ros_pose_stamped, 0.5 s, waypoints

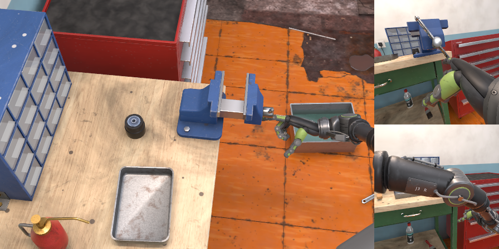R 541 -285 848, 9 86 -50, 95 8 32, 67, tips 16 -2 113, 22 123 95, 5 40 86, -12 37 83, -23 36 77. Camera 95 349 2057, 45 -32 -83, -61 -80 -3
pose: {position: {x: 0.5407, y: -0.2852, z: 0.8481}, orientation: {x: -0.525, y: -0.688, z: -0.429, w: 0.261}}
gripper: {position: 0.0672}
thumb: {thumb_x: 0.0161, thumb_y: -0.0019, thumb_z: 0.1133}
index: {index_x: 0.0223, index_y: 0.1233, index_z: 0.0947}
middle: {middle_x: 0.0049, middle_y: 0.0397, middle_z: 0.0863}
ring: {ring_x: -0.0122, ring_y: 0.0368, ring_z: 0.0834}
little: {little_x: -0.0235, little_y: 0.0361, little_z: 0.0774}

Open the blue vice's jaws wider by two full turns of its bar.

pose: {position: {x: 0.5534, y: -0.3013, z: 0.9356}, orientation: {x: -0.528, y: -0.684, z: -0.430, w: 0.260}}
gripper: {position: 0.0725}
index: {index_x: 0.0332, index_y: 0.1356, index_z: 0.0811}
ring: {ring_x: -0.0122, ring_y: 0.0365, ring_z: 0.0827}
little: {little_x: -0.0227, little_y: 0.0365, little_z: 0.0785}
